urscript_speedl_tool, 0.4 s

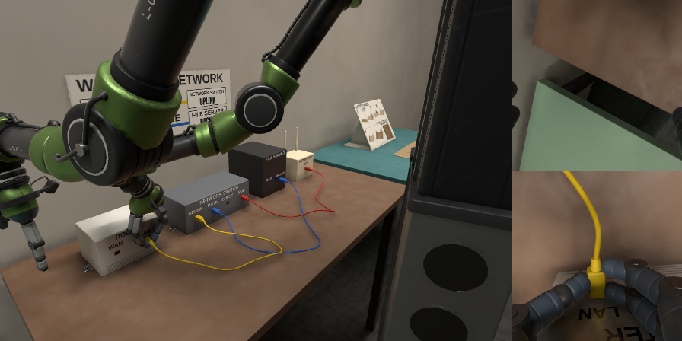R -284 455 699, -7 100 -1, -63 -5 -77, 8, tips 0 -13 143, 12 12 146, -12 12 146. L -490 364 540, -30 94 15, 84 34 -42, 126, tips 0 75 145, 12 -74 147, -12 -74 147. Base. Camera 514, 0 35 94, 100 0 0

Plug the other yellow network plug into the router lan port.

speedl(in_tool([-0.008, -0.001, 0.000, 0.00, 0.00, 0.00]), a=5) # right
rq_move(255) # right
set_thumb([0.000, 0.000, 0.000]) # right
set_index([0.000, 0.000, 0.000]) # right
set_middle([0.000, 0.000, 0.000]) # right
speedl(in_tool([-0.001, 0.001, -0.001, 0.00, 0.00, 0.00]), a=5) # left
rq_move(0) # left
set_thumb([0.000, 0.000, 0.000]) # left
set_index([0.000, 0.000, 0.000]) # left
set_middle([0.000, 0.000, 0.000]) # left
set_base([0.000, 0.000, 0.000])
